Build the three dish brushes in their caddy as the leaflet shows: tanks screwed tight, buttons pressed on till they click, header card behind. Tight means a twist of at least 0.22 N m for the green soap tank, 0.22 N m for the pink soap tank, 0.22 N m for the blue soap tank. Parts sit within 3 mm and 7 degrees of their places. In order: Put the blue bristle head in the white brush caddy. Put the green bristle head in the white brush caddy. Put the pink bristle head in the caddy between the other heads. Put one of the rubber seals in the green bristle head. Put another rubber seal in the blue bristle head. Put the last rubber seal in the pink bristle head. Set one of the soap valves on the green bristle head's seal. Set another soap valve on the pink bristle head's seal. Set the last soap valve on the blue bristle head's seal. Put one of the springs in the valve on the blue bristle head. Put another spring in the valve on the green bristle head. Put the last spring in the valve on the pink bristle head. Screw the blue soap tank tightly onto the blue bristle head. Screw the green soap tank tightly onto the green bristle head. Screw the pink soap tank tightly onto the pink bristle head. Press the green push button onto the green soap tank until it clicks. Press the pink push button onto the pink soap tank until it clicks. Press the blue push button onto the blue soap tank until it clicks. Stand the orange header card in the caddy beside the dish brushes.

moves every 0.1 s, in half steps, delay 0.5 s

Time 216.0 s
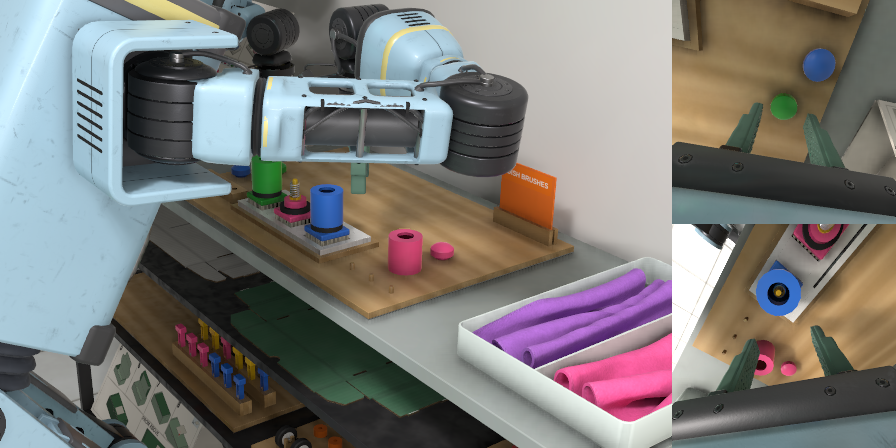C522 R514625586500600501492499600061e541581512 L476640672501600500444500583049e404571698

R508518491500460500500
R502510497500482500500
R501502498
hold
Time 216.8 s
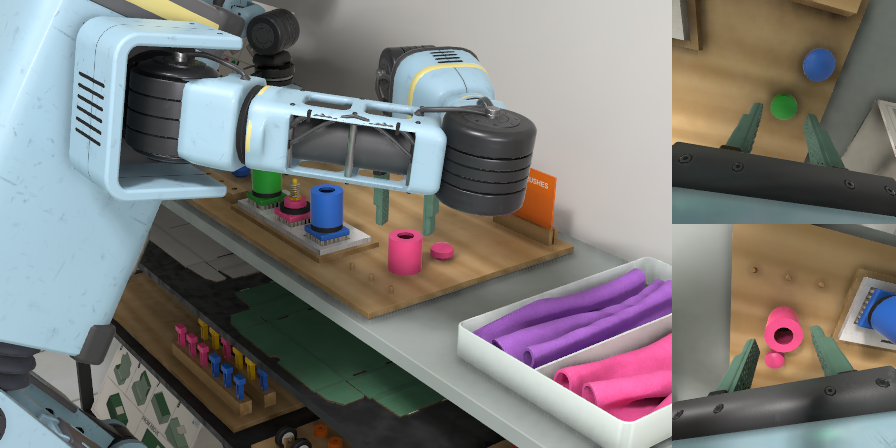C522 R526634573500600501414500551061e540583496 L476640672501600500444500583049e404571698

R500538500500500500493
R500528500
R500518500
hold
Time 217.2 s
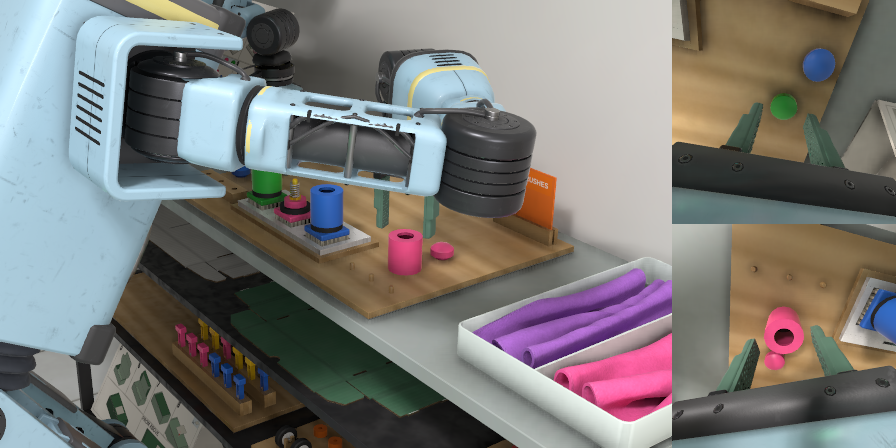C522 R526637573501600501414501551061e539585497 L476640672501600500444500583049e404571698

hold
R500500500500500500482
hold
hold
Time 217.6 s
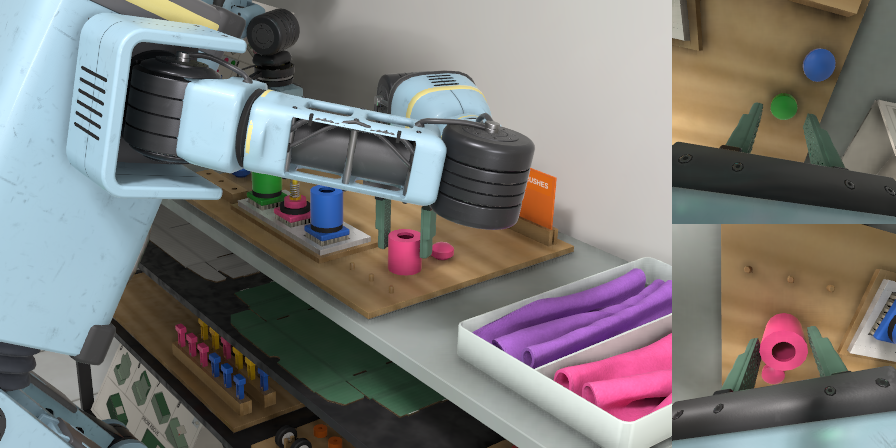C522 R526643573501600501414501551054e539588497 L476640672501600500444500583049e404571698

hold
R500496500
R499476502500496500500
R494450505500490500500
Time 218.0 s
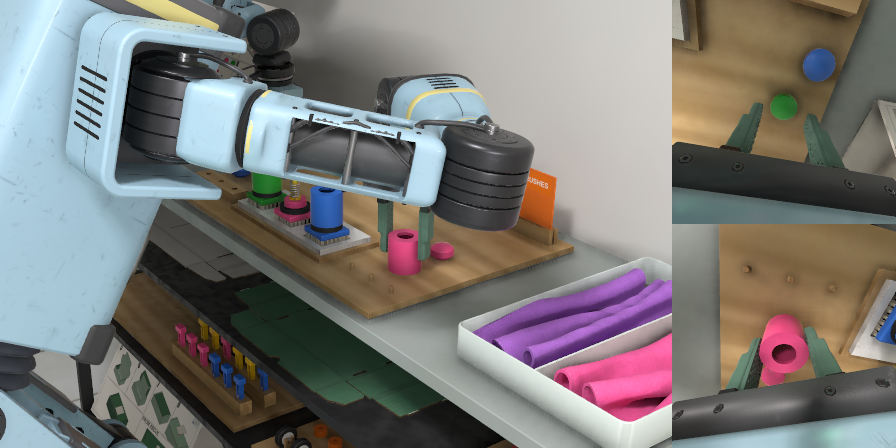C522 R526643573501600501414501551047e539588497 L476640672501600500444500583049e404571698

R479426520500480500500
R465414534498474499500e511458551
R451418546498472499500e510456570
R440430556500472500500e507464578
R431442562499472502500e501472593
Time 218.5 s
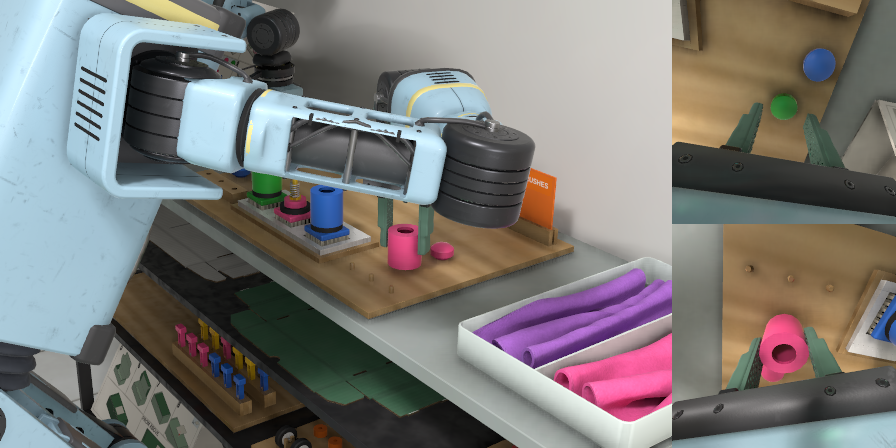C522 R526638573501600501412501548047e539586497 L476640672501600500444500583049e404571698

R426452565500472500500e495476599
R422468570500474500500e486478605
R420480574502472501500
R421498572502472501500
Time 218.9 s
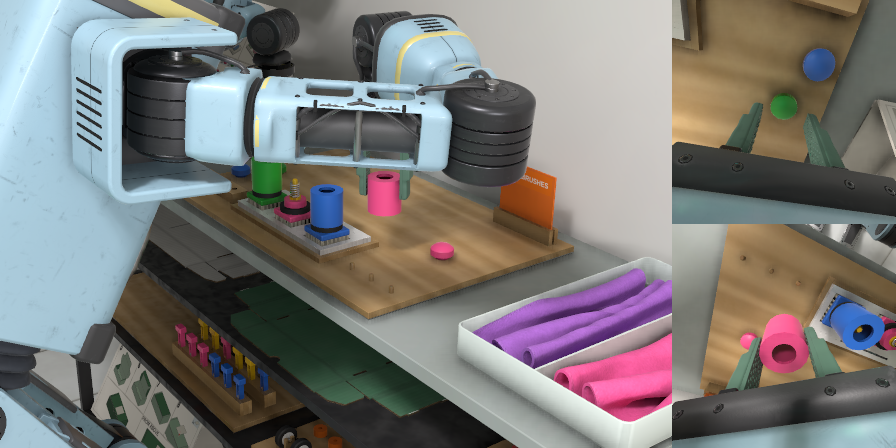C522 R515621583502600501404501529047e541577511 L476640672501600500444500583049e404571698

R427520567500472500500
R447552549500472500500
R469576527502474501500
R489570509502484501500
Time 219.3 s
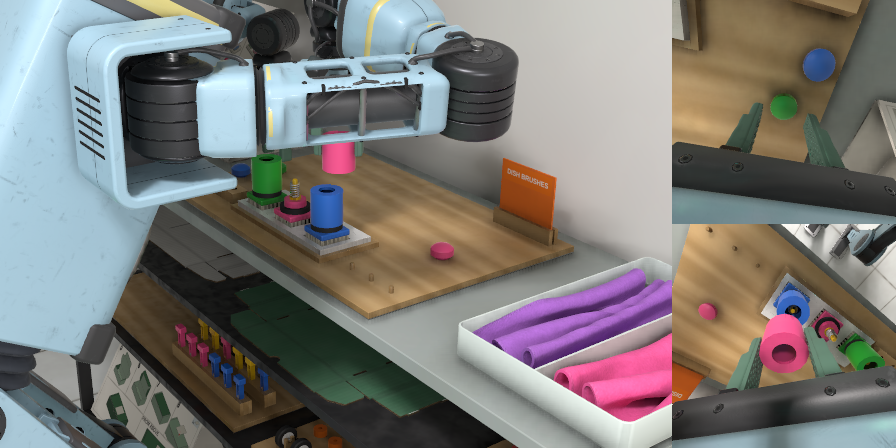C522 R498613598501600501400501508047e539573534 L476640672501600500444500583049e404571698

R497550501
R500526500500498500500
hold
hold
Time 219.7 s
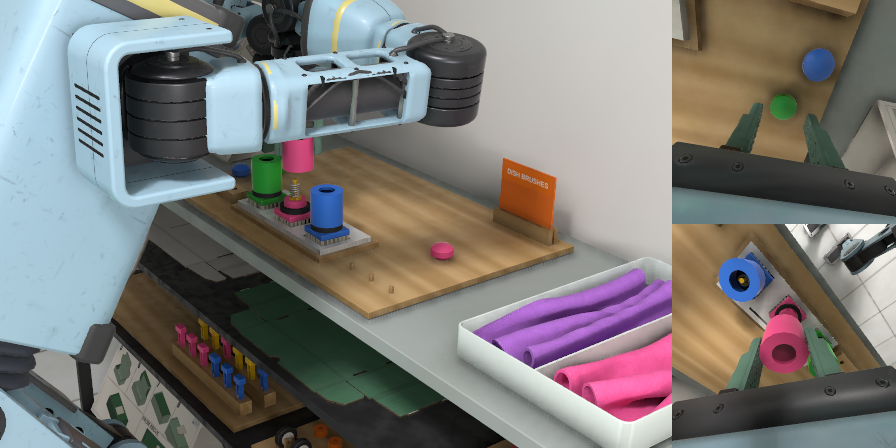C522 R487623609501600500401501487047e533578549 L475640672501600500444500583049e404571698

hold
R501502498502500501500
R502506497503500502500
R502508497
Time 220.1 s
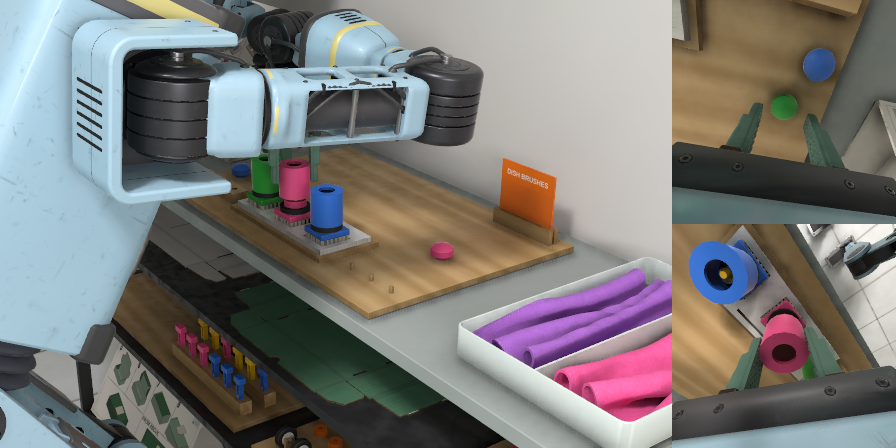C522 R486630609501600501401501484047e533582549 L476640672501600500444500583049e404571698

R500506500502508501500
R500504500499544502500
R500502500499582502500
R500500500499600502500e500500500
R500500500499602502500
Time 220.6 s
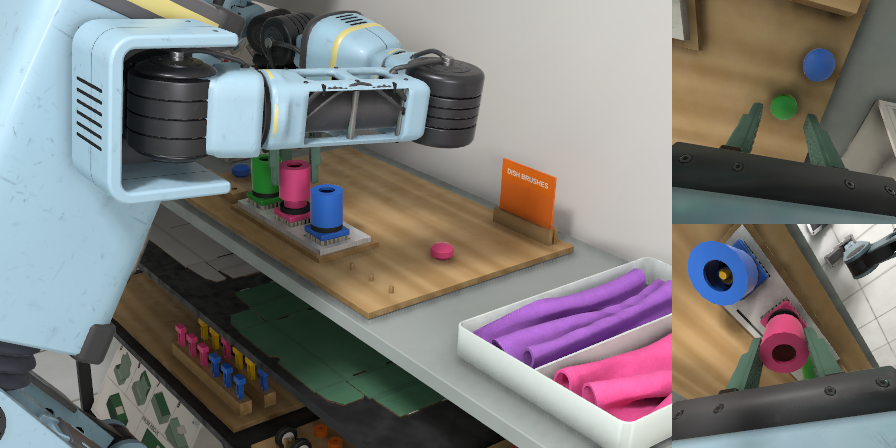C522 R487631609500600502401500484047e534583547 L476640672501600500444500583049e404571698

R500500500501602503500
R500500500501602503500
R499500502501602503500
R499500502499604502500
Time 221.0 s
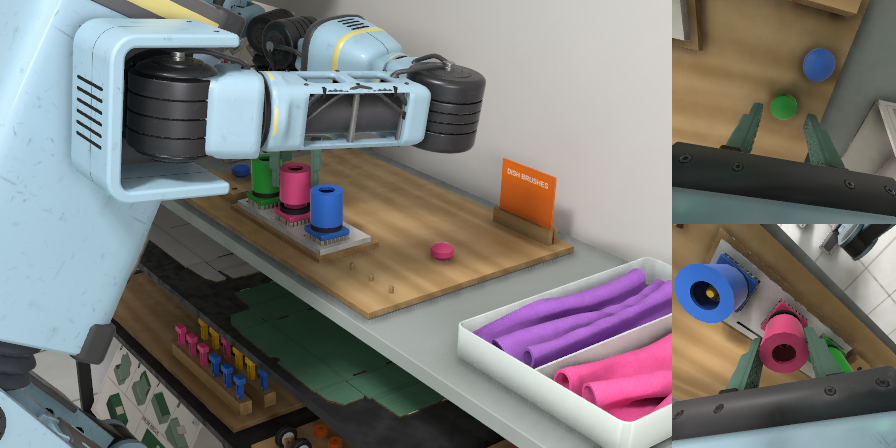C522 R487631609500600502403500525047e533584547 L476640672501600500444500583049e404571698

R499500502499604502500
R500502500501604503500
R500502500501604503500
R500500500499602502500
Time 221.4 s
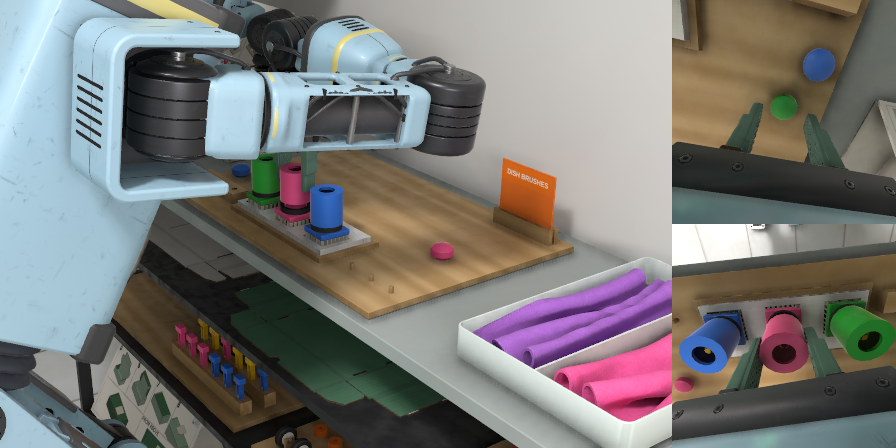C522 R487631609500600502449498586047e533585547 L476640672501600500444500583049e404571698

R500502500499602502500
R500502500499604502500
R498500499499604502500
R498500499499604502500e499504502
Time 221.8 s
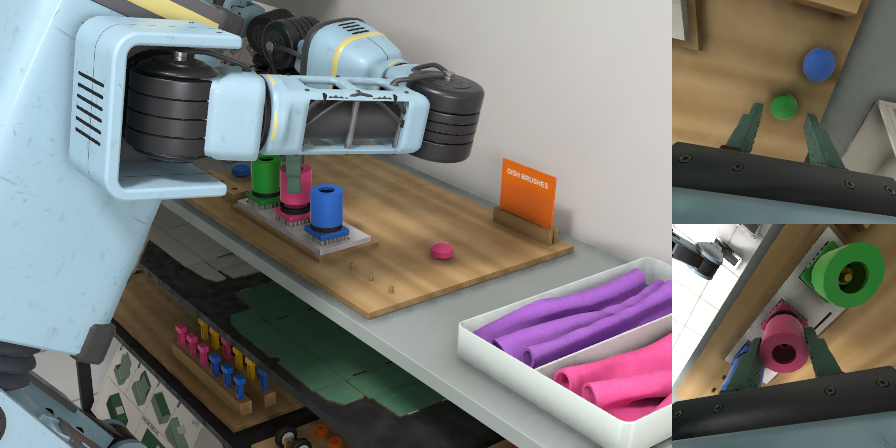C522 R487631609500600502525498597047e533588547 L476640672501600500444500583049e404571698

R500502500499602502500e504478501
R500502500499602502500
R500502500499604502500
R500500500499604502500
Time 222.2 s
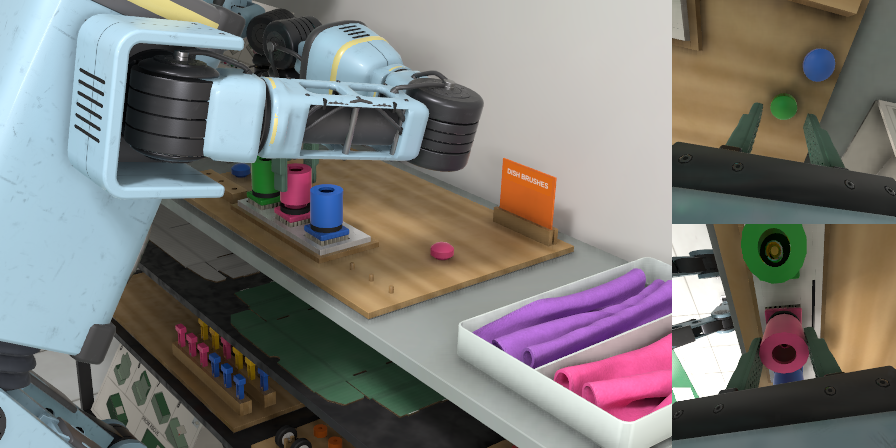C522 R487631609499600502586500551047e532590547 L476640672501600500444500583049e404571698

R500500500499602502500e498504499
R498502499499602502500
R498502499499602502500
R498500499499604502500e502494501
